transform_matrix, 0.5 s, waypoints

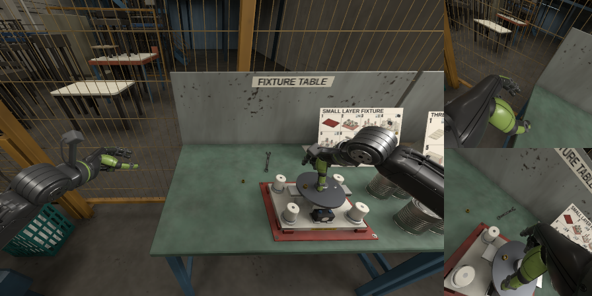R 489 -300 191, 0 0 -100, 100 -1 0, 71, tips 15 -12 123, 15 106 124, 6 44 75, -10 40 66, -22 39 59. L 517 304 233, 54 -61 -57, -74 -67 1, 63, tips 15 -8 124, 24 -86 126, 6 -86 125, -10 -40 66, -21 -39 59. Base. Camera 109 0 583, 80 0 -60, 0 -100 0
right matrix: 0.008 1.000 0.002 0.489 1.000 -0.008 -0.005 -0.300 -0.005 0.002 -1.000 0.191; gripper: 0.071; thumb: 0.015 -0.012 0.123; index: 0.015 0.106 0.124; middle: 0.006 0.044 0.075; ring: -0.010 0.040 0.066; little: -0.022 0.039 0.059
left matrix: 0.387 -0.744 0.545 0.517 -0.424 -0.668 -0.611 0.304 0.819 0.006 -0.574 0.233; gripper: 0.063; thumb: 0.015 -0.008 0.124; index: 0.024 -0.086 0.126; middle: 0.006 -0.086 0.125; ring: -0.010 -0.040 0.066; little: -0.021 -0.039 0.059
base: 0.000 0.000 0.000

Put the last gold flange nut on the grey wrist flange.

right matrix: 0.008 1.000 0.009 0.499 1.000 -0.008 -0.004 -0.285 -0.004 0.009 -1.000 0.176; gripper: 0.062; thumb: 0.015 -0.004 0.124; index: 0.015 0.101 0.125; middle: 0.006 0.044 0.074; ring: -0.010 0.040 0.065; little: -0.021 0.039 0.059
left matrix: 0.387 -0.744 0.545 0.517 -0.424 -0.668 -0.611 0.304 0.819 0.005 -0.574 0.233; gripper: 0.064; middle: 0.006 -0.085 0.125
